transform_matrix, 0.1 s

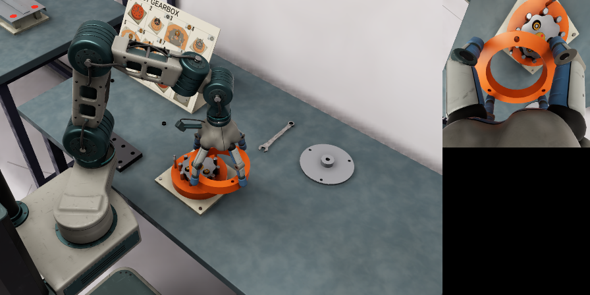R 401 -153 1002, 0 0 -100, 100 -7 0, 160, tips 0 -89 158, 90 0 158, 0 91 158, -90 0 159. Base. Camera -242 -740 1966, 52 46 -72, 67 -74 0
matrix: 0.071 0.997 0.002 0.401 0.997 -0.071 -0.004 -0.153 -0.004 0.002 -1.000 1.002; gripper: 0.160; thumb: 0.000 -0.089 0.158; index: 0.090 0.000 0.158; middle: 0.000 0.091 0.158; ring: -0.090 0.000 0.159
base: 0.000 0.000 0.000

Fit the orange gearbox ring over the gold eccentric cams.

matrix: 0.166 0.986 -0.004 0.401 0.986 -0.166 0.002 -0.109 0.002 -0.004 -1.000 1.006; gripper: 0.146; thumb: 0.000 -0.062 0.163; index: 0.049 0.002 0.164; middle: 0.001 0.048 0.164; ring: -0.050 0.002 0.165
